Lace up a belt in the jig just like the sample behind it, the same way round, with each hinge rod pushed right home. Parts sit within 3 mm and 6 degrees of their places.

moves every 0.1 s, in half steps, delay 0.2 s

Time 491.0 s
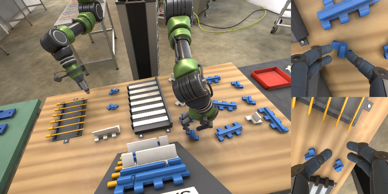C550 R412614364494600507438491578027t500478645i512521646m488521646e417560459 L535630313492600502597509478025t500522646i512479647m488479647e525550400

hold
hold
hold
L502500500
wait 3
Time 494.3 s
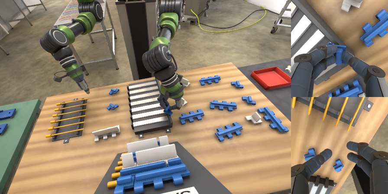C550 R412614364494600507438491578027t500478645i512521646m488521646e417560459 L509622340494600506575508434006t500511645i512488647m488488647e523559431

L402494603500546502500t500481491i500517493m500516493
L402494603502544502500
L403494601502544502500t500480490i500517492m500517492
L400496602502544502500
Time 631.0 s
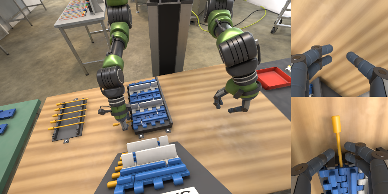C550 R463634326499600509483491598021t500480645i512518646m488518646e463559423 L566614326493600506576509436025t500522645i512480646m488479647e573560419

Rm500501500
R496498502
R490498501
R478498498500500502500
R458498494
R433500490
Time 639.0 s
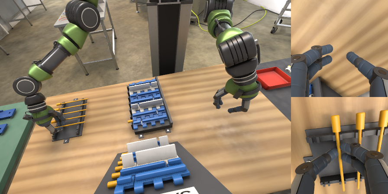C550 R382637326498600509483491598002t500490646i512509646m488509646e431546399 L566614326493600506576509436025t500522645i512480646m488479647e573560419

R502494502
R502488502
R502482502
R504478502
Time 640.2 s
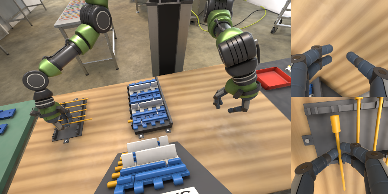C550 R398632327498600509483491598002t500490645i512509646m488509646e446554410 L566614326493600506576509436025t500522645i512480646m488479647e573560419

R647502519
R639502517
R617504515
R593508512
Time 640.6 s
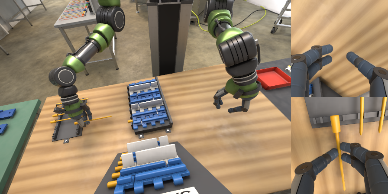C550 R422633330498600509483491598002t500490645i512509646m488509646e457558421 L566614326493600506576509436025t500522645i512480646m488479647e573560419

R557506509
R530504507
hold
hold
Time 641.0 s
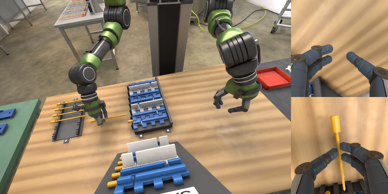C550 R437634332498600509483491598002t500490645i512509646m488509646e460559425 L566614326493600506576509436025t500522645i512480646m488479647e573560419

hold
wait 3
R498500500
hold
hold
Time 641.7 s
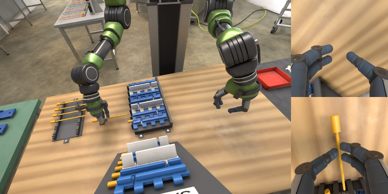C550 R437634332498600509483491598002t500490645i512509646m488509646e460559425 L566614326493600506576509436025t500522645i512480646m488479647e573560419

R500498502
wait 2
R508498503500502498500
R514498503500504496500
R522498504
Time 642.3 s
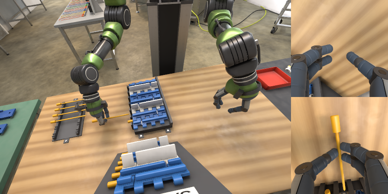C550 R437634332498600509483491598002t500490645i512509646m488509646e460559425 L566614326493600506576509436025t500522645i512480646m488479647e573560419

R526498506500502496500
R534498507
R541498510
R553500511
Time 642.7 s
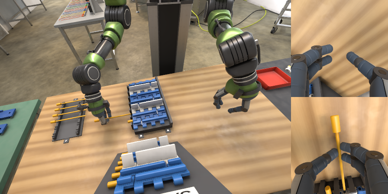C550 R441634332501600509485491598002t500490645i512509646m488509646e461559426 L566614326493600506576509436025t500522645i512480646m488479647e573560419

R567500514
R577500515
R581498515
R573498515
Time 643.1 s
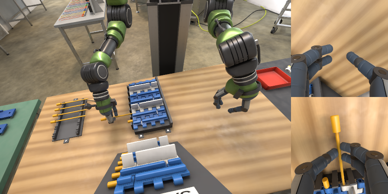C550 R450634334501600509485491598002t500490645i512509646m488509646e462560430 L566614326493600506576509436025t500522645i512480646m488479647e573560419

R559498511
R537500509
hold
R508498503
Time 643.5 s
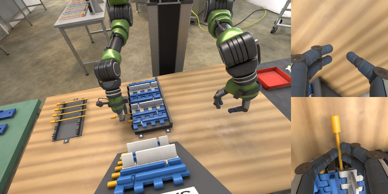C550 R461634336501600509485491598002t500490645i512509646m488509646e463560433 L566614326493600506576509436025t500522645i512480646m488479647e573560419

hold
hold
hold
Rt500503499i500498499m500498499
R498500502t500499500i500499500m500499500
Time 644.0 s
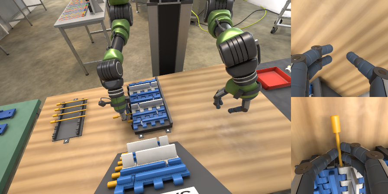C550 R462634336501600509485491598002t500490645i512509646m488510646e464560433 L566614326493600506576509436025t500522645i512480646m488479647e573560419

Rt500498500i500502500m500502500
Rt500497500i500503500m500503500
Rt500497500i500504500m500504500
Rt500492500i500508500m500508500
Rt500492500i500508501
Rm500506501
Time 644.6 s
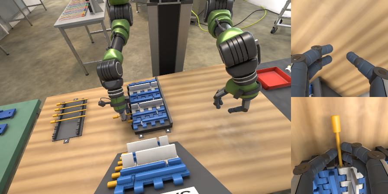C550 R461634336501600509485491598009t500486646i512512646m488513646e463560433 L566614326493600506576509436025t500522645i512480646m488479647e573560419

hold
Ri500502500m500502500
hold
R498498502
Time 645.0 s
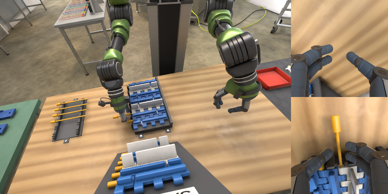C550 R461634336501600509485491598023t500479646i512519647m488519647e463560433 L566614326493600506576509436025t500522645i512480646m488479647e573560419

R490498499500500502500
R480498496500498504500
R459498492500496504500
R433498490500496504500
R409500486
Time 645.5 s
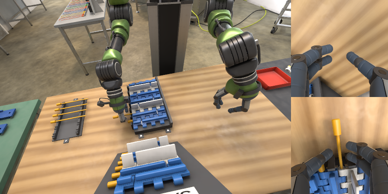C550 R459634335499600509484491598024t500479646i512520647m488520646e463560432 L566614326493600506576509436025t500522645i512480646m488479647e573560419

R397502485
R405502479
R428502475
R456500472
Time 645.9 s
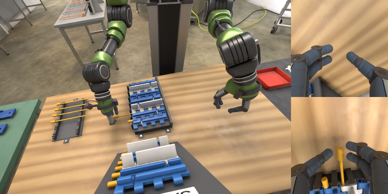C550 R444634332499600509483491598024t500479646i512520647m488520646e461559427 L566614326493600506576509436025t500522645i512480646m488479647e573560419

R481498470
R502498476
R519498488
R534498499
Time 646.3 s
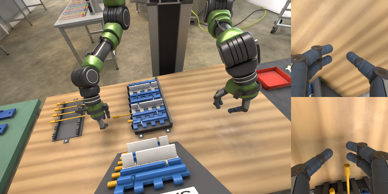C550 R439634328498600509483491598024t500479646i512520647m488520646e459559421 L566614326493600506576509436025t500522645i512480646m488479647e573560419

R548498506
R557498511
R563498512
R565498514
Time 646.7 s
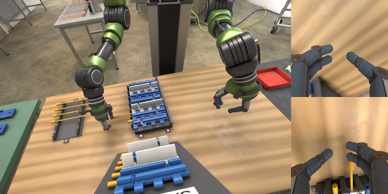C550 R445634328498600509483491598024t500479646i512520647m488520646e461559423 L566614326493600506576509436025t500522645i512480646m488479647e573560419

R565498512
R559498513
R547498510
R532498507
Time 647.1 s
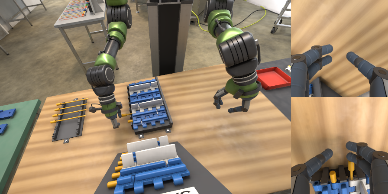C550 R455634329498600509483491598024t500479646i512520647m488520646e463559426 L566614326493600506576509436025t500522645i512480646m488479647e573560419

R522498504
R512500503
R508500503
hold
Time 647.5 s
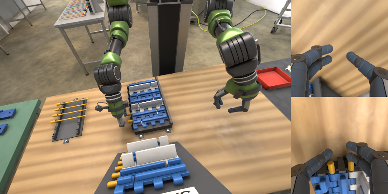C550 R460634330498600509483491598024t500479646i512520647m488520646e463559427 L566614326493600506576509436025t500522645i512480646m488479647e573560419

hold
R494498501t500504500i500496500m500497500
R484492501t500505500i500495500m500496500
R476478500m500496500
R466464501i500499500m500499500
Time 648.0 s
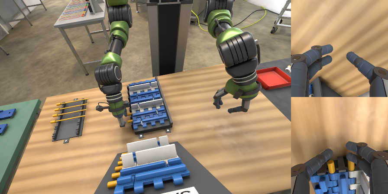C550 R459634330498600509483491598021t500481646i512518647m488519646e463559427 L566614326493600506576509436025t500522645i512480646m488479647e573560419

R437466504t500505498i500496499m500497499
R405478508t500502499i500499500m500499500
R379492511t500504498i500497499m500497499
R364500512t500498501i500501501m500499501
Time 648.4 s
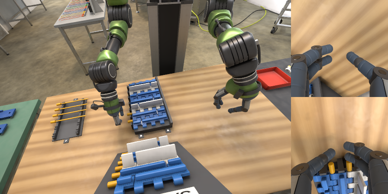C550 R453630330498600509483491598012t500486645i512515646m488516646e462559427 L566614326493600506576509436025t500522645i512480646m488479647e573560419

R358504511
R358506511
R358506511
R358506511
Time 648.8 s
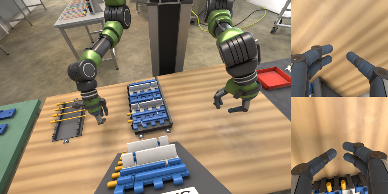C550 R432630332499600509483491598013t500485645i512515647m488515647e458559423 L566614326493600506576509436025t500522645i512480646m488479647e573560419

R358504511
R358506511
R358506511
R360506512
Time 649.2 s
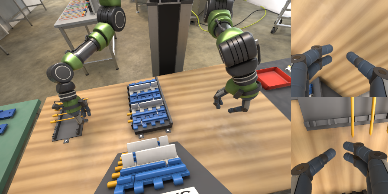C550 R409631333499600509483491598013t500484645i512515647m488514647e450557417 L566614326493600506576509436025t500522645i512480646m488479647e573560419

R373510511
R393514510
R429518508
R463520505
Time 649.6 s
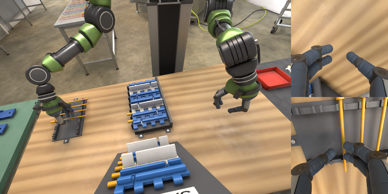C550 R387633334499600509483491598013t500484645i512515647m488514647e438552409 L566614326493600506576509436025t500522645i512480646m488479647e573560419

R488518503
R500512502
R502506500
hold
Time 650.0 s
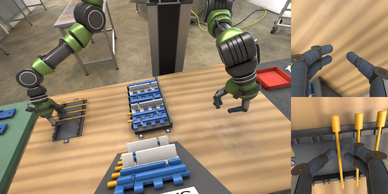C550 R380636335499600509483491598013t500484645i512515647m488514647e434550406 L566614326493600506576509436025t500522645i512480646m488479647e573560419

hold
hold
R502498502
hold
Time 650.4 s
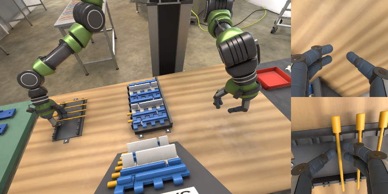C550 R380637335498600509483491598013t500484645i512515647m488514647e434550406 L566614326493600506576509436025t500522645i512480646m488479647e573560419

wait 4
Rt500503500i500496499m500496499
hold
Ri500496499m500496499
Rt500503500i500496499m500496499
Rt500504500i500496499m500496499
Ri500496499
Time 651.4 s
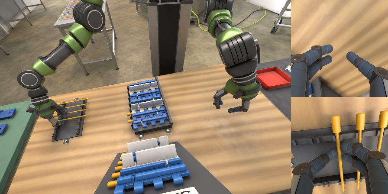C550 R380637335498600509483491598007t500487645i512512646m488511646e434550406 L566614326493600506576509436025t500522645i512480646m488479647e573560419

Rt500504499i500496499m500496499
Rt500506498
Ri500495498m500496498
Rm500495498
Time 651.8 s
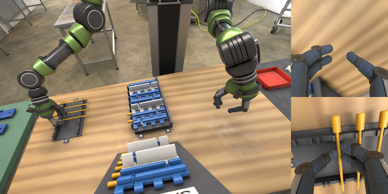C550 R380637335498600509483491598003t500489646i512509646m488509646e434550406 L566614326493600506576509436025t500522645i512480646m488479647e573560419

Rt500506497
hold
hold
R504494502
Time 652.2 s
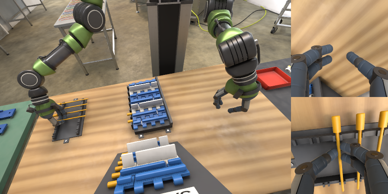C550 R380637335498600509483491598002t500490645i512509646m488509646e434550406 L566614326493600506576509436025t500522645i512480646m488479647e573560419

R504488502
R502482502
R504478502
R516476503
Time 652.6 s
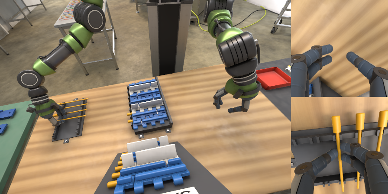C550 R380636335498600509483491598002t500490645i512509646m488509646e434550407 L566614326493600506576509436025t500522645i512480646m488479647e573560419

R536476505
R569482510
R599490513
R627498517
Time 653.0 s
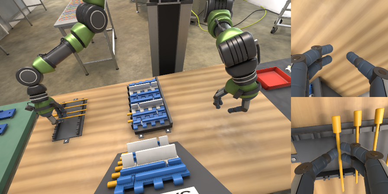C550 R383633335498600509483491598002t500490645i512509646m488509646e439552410 L566614326493600506576509436025t500522645i512480646m488479647e573560419

R643500519
R651502520
R651502520
R647502519
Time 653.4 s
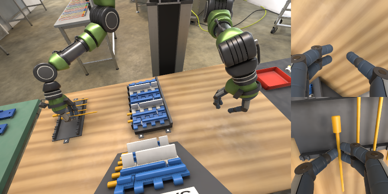C550 R403632338498600509483491598002t500490645i512509646m488509646e452558420 L566614326493600506576509436025t500522645i512480646m488479647e573560419

R639502519
R617504517
R591506514
R557506509
